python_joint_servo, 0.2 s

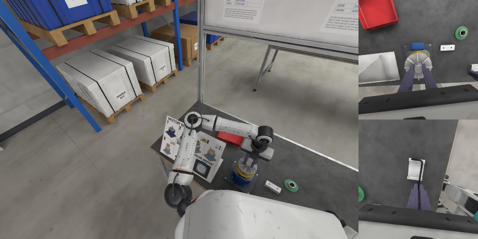R joints 106 50 -120 123 -91 70 -25, 369 -210 38, 0 0 -100, -100 -9 0, 4. L joints 113 31 -100 99 -70 89 -102, 443 114 200, 0 0 -100, 20 -98 0, 26. Torso joints 386. Base. Camera -30 74 989, 42 52 -74, 70 -70 -9
right.servo_j([1.848, 0.876, -2.086, 2.152, -1.585, 1.230, -0.432])
right.gripper.move(0.004)
left.servo_j([1.974, 0.540, -1.740, 1.733, -1.226, 1.554, -1.779])
left.gripper.move(0.026)
torso.move(0.386)
base.move(0.000, 0.000, 0.000)

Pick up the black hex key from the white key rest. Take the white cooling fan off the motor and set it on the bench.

right.servo_j([1.889, 0.887, -2.053, 2.157, -1.529, 1.275, -0.450])
right.gripper.move(0.000)
left.servo_j([1.988, 0.535, -1.728, 1.717, -1.210, 1.575, -1.785])
left.gripper.move(0.000)
